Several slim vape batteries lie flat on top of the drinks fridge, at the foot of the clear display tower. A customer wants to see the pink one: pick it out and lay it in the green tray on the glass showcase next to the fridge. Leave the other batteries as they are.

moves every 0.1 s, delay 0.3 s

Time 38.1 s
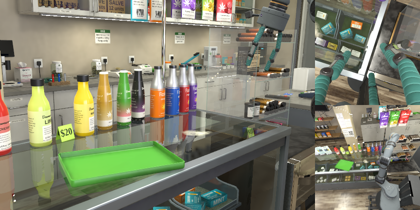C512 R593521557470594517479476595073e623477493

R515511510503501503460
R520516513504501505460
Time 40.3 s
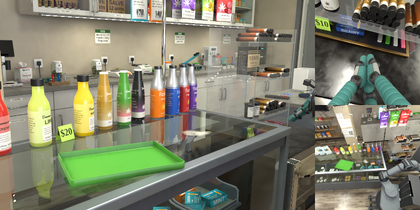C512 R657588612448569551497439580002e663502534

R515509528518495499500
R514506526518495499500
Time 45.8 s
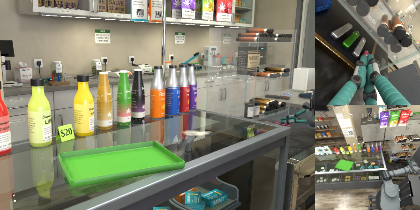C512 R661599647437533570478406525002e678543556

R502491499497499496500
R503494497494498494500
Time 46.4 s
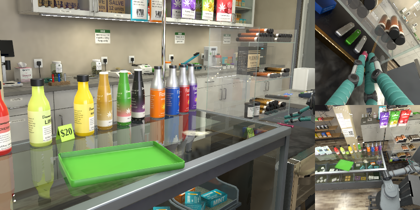C512 R665597644438540567472408529014e679537554

R503497498492498492500
R502498499493498493500
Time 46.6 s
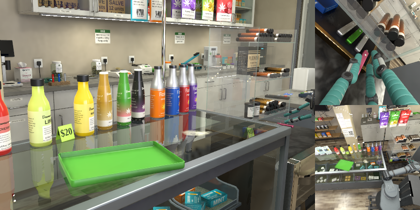C512 R665596644439549563466413535032e678533556

R501500499496499496500
hold
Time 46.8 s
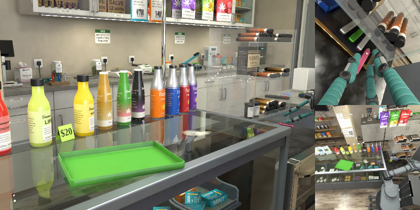C512 R666595643442557558459418540033e677529557

hold
hold
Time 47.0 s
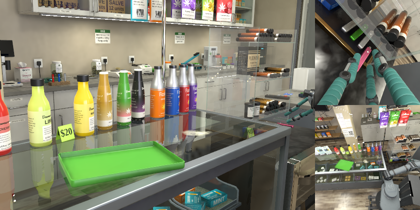C512 R666594643444563554455422544033e676526558

hold
hold
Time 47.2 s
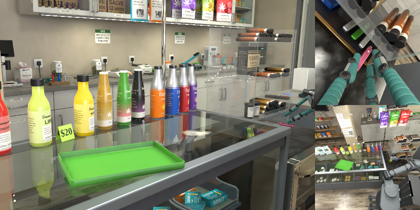C512 R667595643445564553454424545033e676526558

R498500500
hold
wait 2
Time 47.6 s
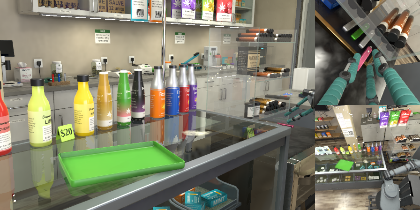C512 R667595643445564553454423545033e676526558

R500505502
R499510504
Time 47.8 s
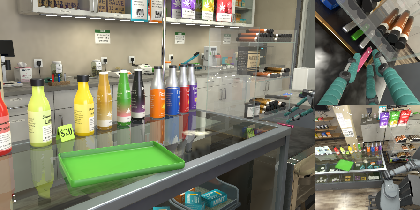C512 R666595643445564553454423545033e676526558

R498511504
R499509502500501500500
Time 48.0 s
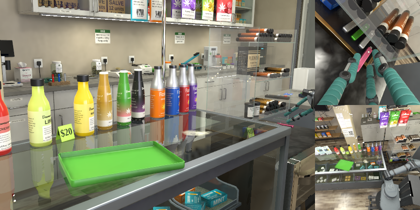C512 R666595643445564553454423545033e676526558

R500506501
R500504500
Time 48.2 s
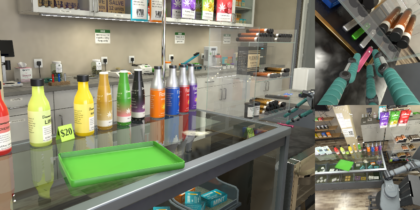C512 R666597644445564553454423545033e676527559

hold
hold
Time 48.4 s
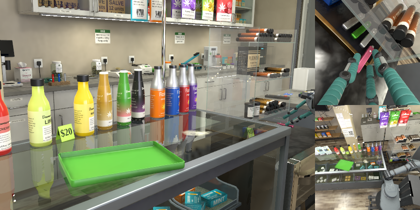C512 R666599644445564553454423545033e676529560

hold
R500500500500500500488
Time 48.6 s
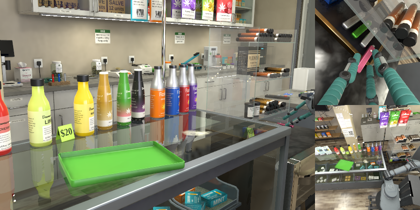C512 R666600644445564553454423545033e676529560

hold
hold
hold
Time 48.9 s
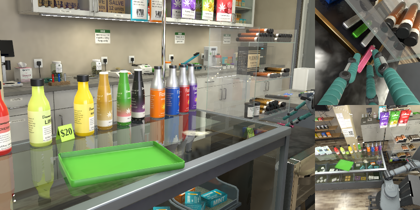C512 R666600644445564554454423545033e676529560

hold
hold
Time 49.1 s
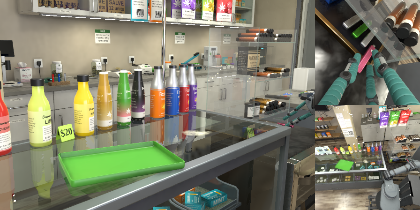C512 R665600644445564553454423545029e676529560

R502497498500500500487
R505492494
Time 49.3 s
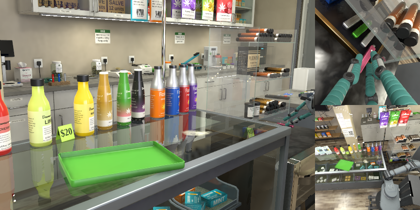C512 R666600644445564553454423545023e676529560

R509489489
R513488484
R515488481
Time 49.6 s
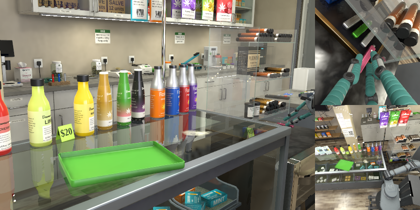C512 R666600644445564553454423545022e676529559

R517488479
R516490479
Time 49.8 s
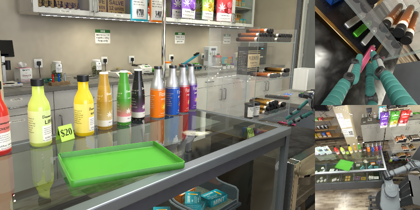C512 R668597642446564554454423545022e676527557

R514492482
R509495488
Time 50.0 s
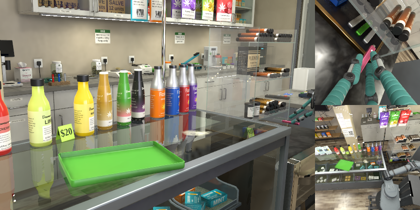C512 R671594637446564554454423545021e678524555

hold
hold
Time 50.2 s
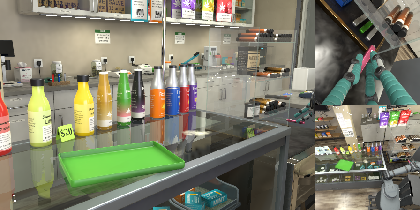C512 R675592633446564554454423545021e680522551

hold
hold
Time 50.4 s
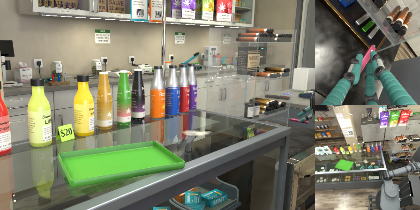C512 R677591630445564554454423545021e681520550

hold
hold
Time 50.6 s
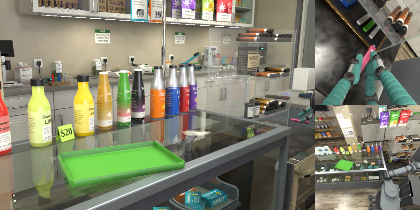C512 R677591630445564553454423545021e681520550

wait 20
R496496491500499498500
R491493481499498496500
R484488470498496495500
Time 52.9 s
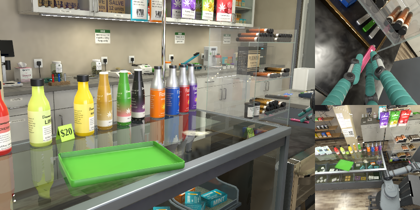C512 R677591630445564553454423545021e681520550

R479485463497494494500
R476483459497493493500
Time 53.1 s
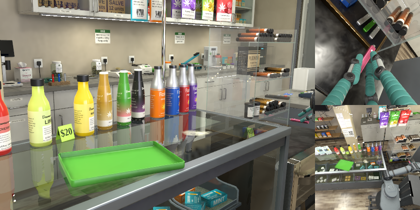C512 R676590628446565553453424545021e680519549

R473482457497493493500
R470481458497492494500
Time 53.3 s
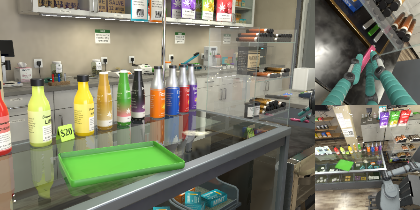C512 R673588622447567552449426544021e676514544

R469480459497491494500
R468480461497491495500
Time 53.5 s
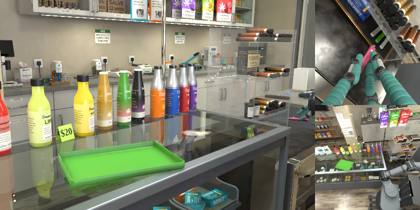C512 R668584613449571548443430543021e670507537

R467480461497492496500
R466480462497492497500
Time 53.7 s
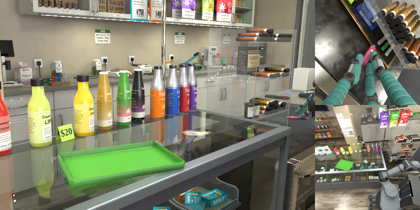C512 R661580604450574545438433541021e664501530

R465479464498491497500
R464478465498490497500
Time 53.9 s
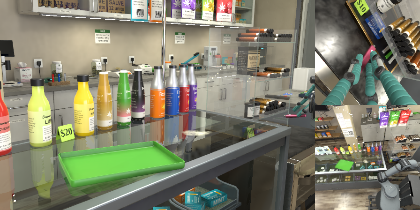C512 R655575596451577541433437538021e658494523

R463478466498491498500
R462478467498491499500
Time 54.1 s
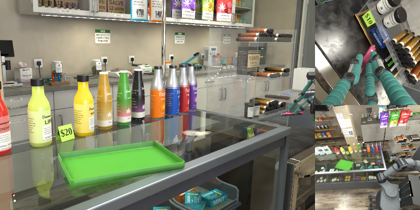C512 R647571588451579537429439535021e652489516

R461478468498490499500
R460478469498490500500
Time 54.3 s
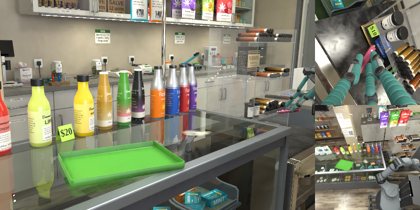C512 R639566580451580533425441531021e646485509

R459478470499490500500
R459479470499490501500
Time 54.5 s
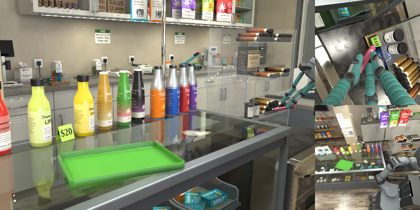C512 R631561573450581530422443527021e641482502

R458480470499490501500
R458483469498491501500
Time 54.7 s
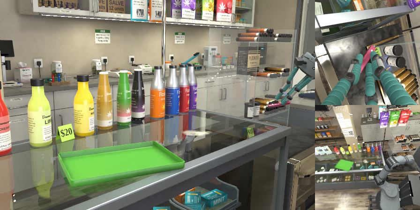C512 R623557567449582526420443521021e637480496

R458486467498491502500
R458489466499491502500
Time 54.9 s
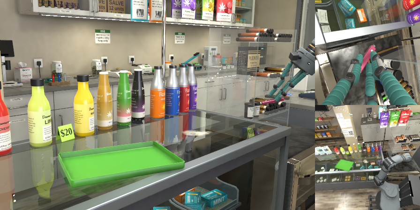C512 R613552560447582522419444516021e634478490

R459491466499491502500
R459493466499492502500
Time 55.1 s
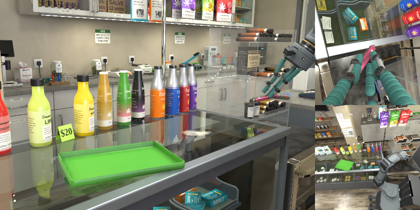C512 R604548554446582517418444511021e631477484

R458495465499492503500
R459496465499492503500
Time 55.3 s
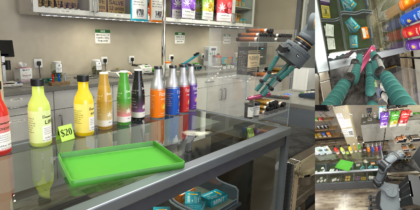C512 R595546546444581513418443506021e629476479

R460498464498492502500
R460499464498492502500
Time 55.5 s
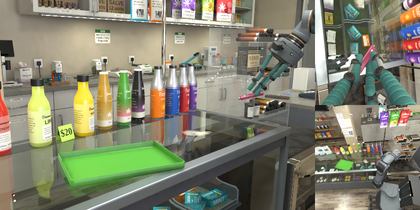C512 R586544539442581509419442501021e628476474

R460500465499493503500
R460502464499493503500
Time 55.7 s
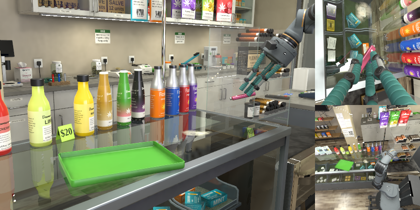C512 R576543531440580505420440497021e628475470

R460503464499493503500
R460504464499493503500
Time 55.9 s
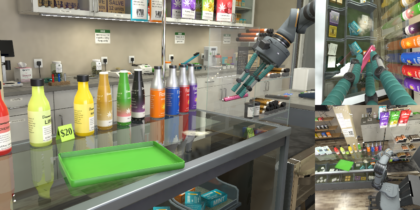C512 R567543523439579500421439493021e628475467

R461504464499493503500
R461505464499493503500
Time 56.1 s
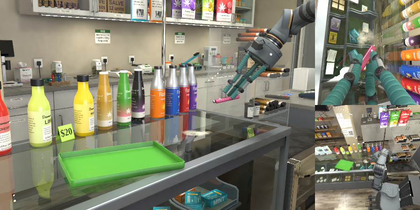C512 R558544516438578496422438489021e627475465

R461506464498494504500
R461507464498494504500
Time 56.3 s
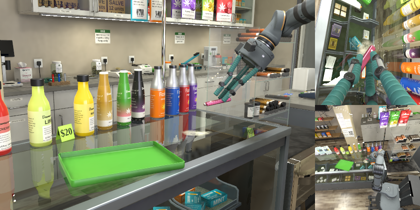C512 R549545508437577492424437485021e626476465

R462507464499494503500
R461507464499494503500
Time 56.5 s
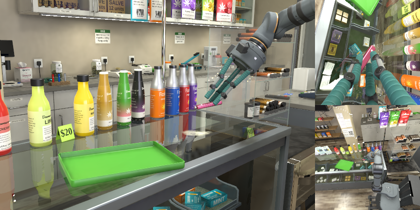C512 R540546500436576487426435482021e624476464

R461508464498494504500
R462509465498494504500
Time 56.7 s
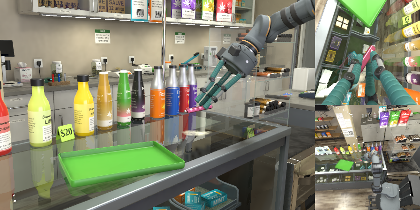C512 R532547492435574483429433479021e620477464

R462509465499494504500
R461510464499494504500
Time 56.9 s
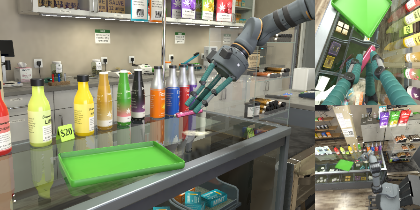C512 R523549484435573479430432476021e616479464

R461511464498494504500
R462511465498494504500
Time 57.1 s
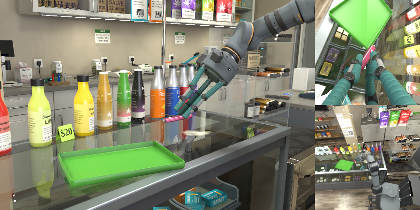C512 R515551476435572475433430474021e611481464

R462510466498494504500
R464510467498495504500e471522494
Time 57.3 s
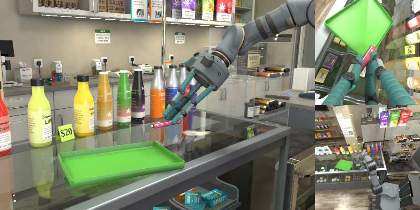C512 R506553468435570471436429471021e605484464

R467510470499495504500e474523493
R476508477499496503500
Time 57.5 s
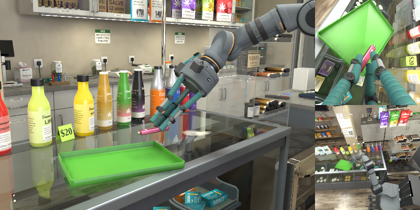C512 R498556460435568467439427469021e598487463

R484505487499498502500
R492501496
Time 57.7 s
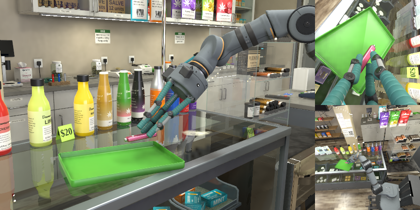C512 R490558452435567463442425468021e591492462

hold
hold
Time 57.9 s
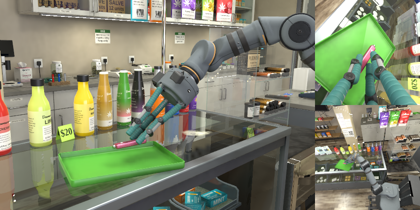C512 R484560446436565460444424466021e587496461

hold
hold
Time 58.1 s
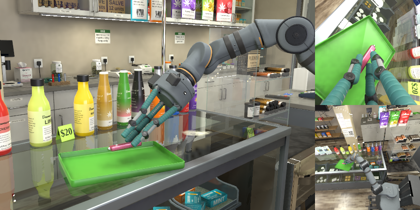C512 R482561445435565460445424466021e585497461

hold
hold
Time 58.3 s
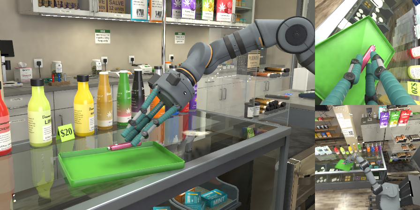C512 R482560445435564460445424466021e585497461

R500500501
hold
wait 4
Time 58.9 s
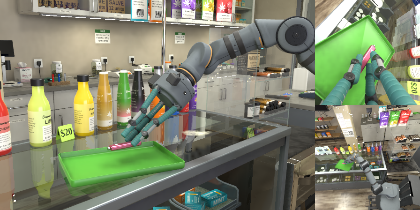C512 R482560445435564460445424466021e585497461

R500508500
R500515500
R500517500500500501500
R500515500
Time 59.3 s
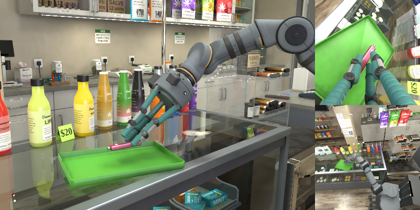C512 R482561445435564460445423466021e585497461

R500511500
R500508501
